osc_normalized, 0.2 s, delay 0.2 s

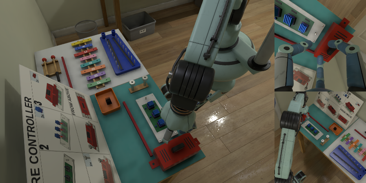R 397 377 897, 0 0 -100, -12 99 0, 44, tips 0 -31 146, 26 15 146, -26 15 146. Camera 573 555 1420, -19 -56 -81, -94 33 -1

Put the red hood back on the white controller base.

[-0.013, 0.099, -0.007, -0.003, 0.000, -0.007, 0.38, 0.000, 0.000, 0.000, 0.000, 0.000, 0.000, 0.000, 0.000, 0.000]
